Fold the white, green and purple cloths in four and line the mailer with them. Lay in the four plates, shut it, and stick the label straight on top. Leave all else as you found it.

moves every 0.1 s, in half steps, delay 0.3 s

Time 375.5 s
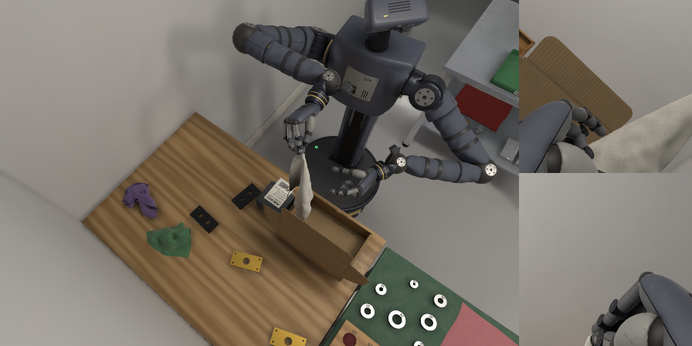C564 R518714372498557418416454470000t514542625i520550625m504547626r487547621l473549610e477702469 L550764370402507519520514597044t515496625i515416625m506456574r490460566l478461560e681781390

R502494507 L522504487471506510500t500490500e499548544
R502494507 L522504487471506510500t500501500i500502500
R503494505 L522506490472506508500t500494499i500509498m500500499r500499498l501500499
R506492505 L521504491471506510500t500496500i499501500m500500501r500499500l501500500
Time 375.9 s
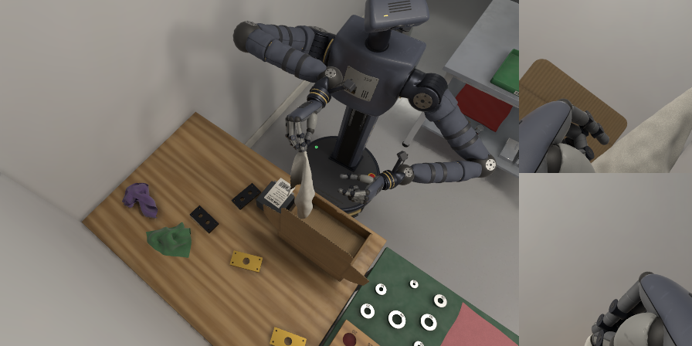C564 R519713374498557418416454471000t514542625i520550625m504547626r487547621l473549610e478701470 L556765367403506523523535591029t515485624i515426625m506457574r490460566l478461560e683789399

R506492505 L516504493473506511500t500495500m500500501
R505494507 L514504493473506511500t500495500i500503500m500499500r500500501e467548530
R505494507 L511504496473504511500t500499500i500499500
R505492507e505490507 L510504498473504511500
